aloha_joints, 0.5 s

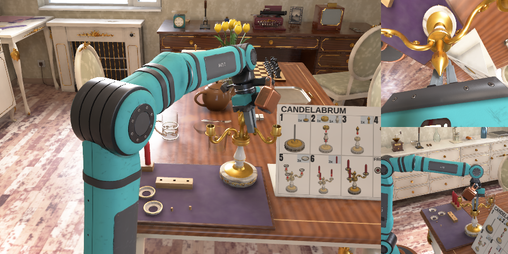R joints 51 4 94 -15 83 95, 415 -535 216, -22 -15 -96, 58 -81 0, 9. Camera -440 -2 730, 83 -31 -46, -35 -94 0
[0.894, 0.078, 1.639, -0.270, 1.446, 1.663, 0.09]

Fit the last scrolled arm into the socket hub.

[0.894, 0.077, 1.649, -0.271, 1.431, 1.667, 0.00]
